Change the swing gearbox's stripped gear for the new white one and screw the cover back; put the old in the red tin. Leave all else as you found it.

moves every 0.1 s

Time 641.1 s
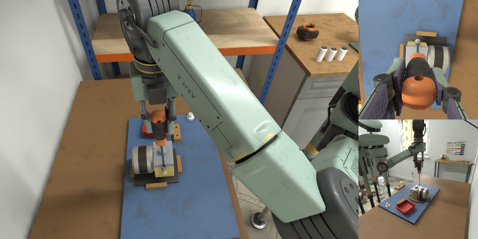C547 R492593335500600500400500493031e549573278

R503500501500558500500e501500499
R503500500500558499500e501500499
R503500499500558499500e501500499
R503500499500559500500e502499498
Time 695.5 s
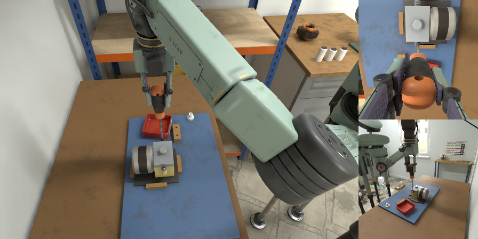C547 R490594358500600500402500480031e544563292

R497502498500440500500e499501500
R498502498500440500500e499502499
R499502497500440500500e502500498
R499502497500441500500e502501497
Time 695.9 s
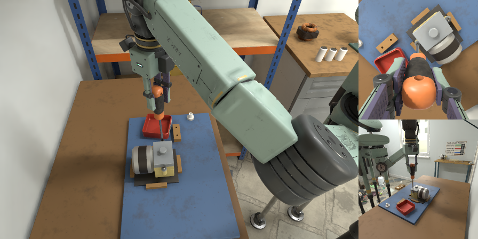C547 R489594357500600500454500411031e544564292

R500502497500440500500e501502497
R501502497500439500500e502500497
R502502498500441500500e501501497
R502502498500440500500e503499497
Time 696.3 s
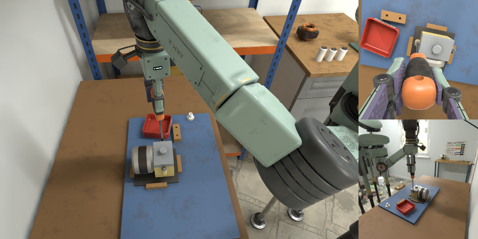C547 R490594356499600500539500408031e544564291

R502502498500440499500e501501498
R502502499500443499500
R501502499500464500500e504495499
R501502500500487500500
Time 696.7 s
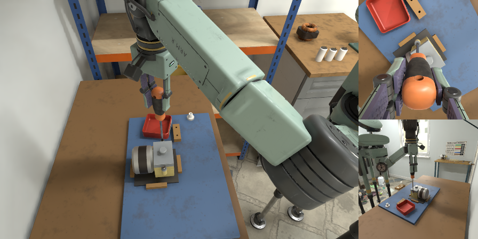C547 R490594355500600500586500450031e546562290

hold
hold
R500497500500506500500
R499493500500515500500
